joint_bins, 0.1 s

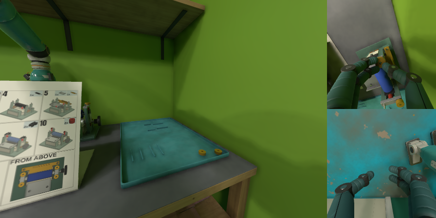R joints -1 34 -76 53 -31 -19 37, -83 -337 346, 0 0 -100, 34 94 0, 33, tips 0 -26 146, 12 24 147, -12 24 147. L joints 37 118 -90 44 -20 75 -30, 137 826 980, 1 0 -100, 73 69 0, 6, tips 0 10 142, 12 -16 146, -12 -11 146. Torso joints 449. Base. Head 46 11. Camera 170 65 1046, 68 71 -19, 72 -70 0

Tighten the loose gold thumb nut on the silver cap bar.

128 128 128 128 128 128 128 67 128 128 128 128 128 128 128 128 128 129 128 127 127 128 129 119 0 128 128 128 128 128 128 128 128 128 128 128 128 128 128 128
